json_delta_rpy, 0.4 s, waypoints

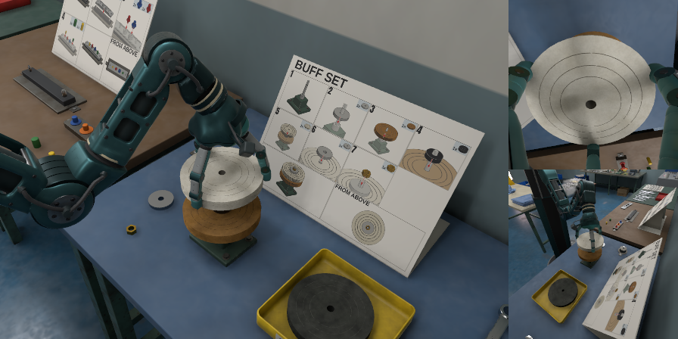R 540 80 178, 0 1 -100, -96 29 0, 141, tips 0 -82 152, 66 38 153, -67 39 153. Base. Camera 384 -525 726, 26 71 -65, 94 -33 2

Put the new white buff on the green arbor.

{"arm": {"position": {"x": -1.2, "y": -2.1, "z": -2.5}, "rotation": {"roll": -0.2, "pitch": 0.0, "yaw": 0.0}, "grip": 0.85, "thumb": {"thumb_x": -1.0, "thumb_y": 16.0, "thumb_z": 4.1}, "index": {"index_x": -18.0, "index_y": -16.0, "index_z": 3.0}, "middle": {"middle_x": 21.0, "middle_y": -20.0, "middle_z": 4.0}}}
